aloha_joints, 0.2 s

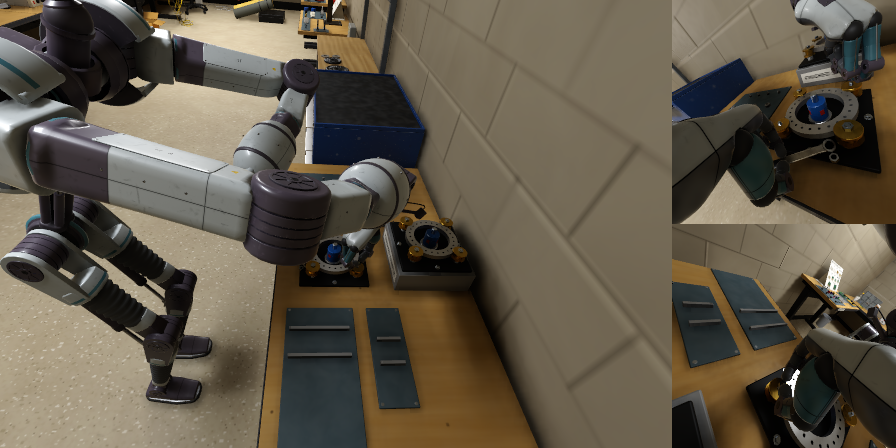R joints 108 19 -108 75 103 -105 -159, 694 -95 862, 0 -1 -100, -81 -58 0, 0, tips 24 43 134, 28 70 136, 9 56 79. L joints 102 19 -118 126 37 -108 158, 507 0 824, 17 -5 -98, -75 -65 -10, 0, tips 25 -43 134, 28 -69 136, 9 -56 79. Torso joints 482. Base. Camera 548 -707 1554, 9 74 -66, 100 -5 8
[1.780, 0.340, -2.067, 2.205, 0.652, -1.880, 2.752, 0.00, 0.025, -0.043, 0.134, 0.028, -0.069, 0.136, 0.009, -0.056, 0.079, 1.880, 0.335, -1.887, 1.315, 1.805, -1.828, -2.778, 0.00, 0.024, 0.043, 0.134, 0.028, 0.070, 0.136, 0.009, 0.056, 0.079, 0.482, 0.000, 0.000, 0.000]

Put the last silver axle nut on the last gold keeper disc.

[1.824, 0.384, -2.110, 2.260, 0.623, -1.833, 2.693, 0.00, 0.026, -0.049, 0.131, 0.029, -0.064, 0.133, 0.009, -0.056, 0.079, 1.878, 0.334, -1.888, 1.314, 1.805, -1.827, -2.778, 0.00, 0.026, 0.052, 0.129, 0.029, 0.061, 0.131, 0.009, 0.056, 0.079, 0.483, 0.000, 0.000, 0.000]
